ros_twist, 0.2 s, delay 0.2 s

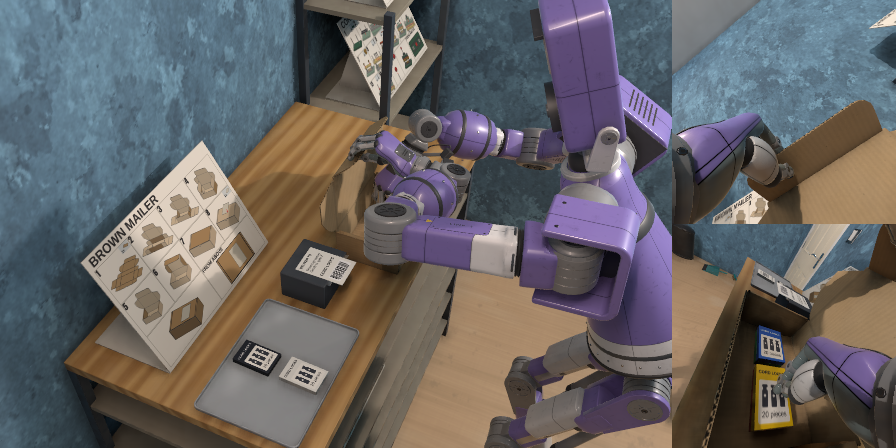R 503 -157 860, 1 0 -100, 44 90 0, 0, tips 15 55 119, 22 46 124, 6 50 124, -13 50 122. L 559 -65 1077, 88 0 -48, -48 1 -88, 0, tips 15 -40 124, 21 -51 126, 6 -52 124, -12 -53 122. Base. Camera 66 1130 2067, 30 -66 -68, -91 -41 0

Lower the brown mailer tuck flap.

right_twist: {linear: {x: 0.000, y: 0.000, z: 0.000}, angular: {x: 0.00, y: 0.00, z: 0.00}}
right_gripper: {position: 0.000}
right_thumb: {thumb_x: 0.000, thumb_y: 0.000, thumb_z: 0.000}
right_index: {index_x: 0.000, index_y: 0.000, index_z: 0.000}
right_middle: {middle_x: 0.000, middle_y: 0.000, middle_z: 0.000}
right_ring: {ring_x: 0.000, ring_y: 0.000, ring_z: 0.000}
left_twist: {linear: {x: -0.019, y: -0.003, z: -0.036}, angular: {x: -0.02, y: -0.34, z: -0.02}}
left_gripper: {position: 0.000}
left_thumb: {thumb_x: 0.006, thumb_y: 0.005, thumb_z: 0.003}
left_index: {index_x: 0.000, index_y: 0.000, index_z: 0.000}
left_middle: {middle_x: 0.000, middle_y: 0.000, middle_z: 0.000}
left_ring: {ring_x: 0.000, ring_y: 0.000, ring_z: 0.000}
cmd_vel: {linear: {x: 0.000, y: 0.000}, angular: {z: 0.00}}
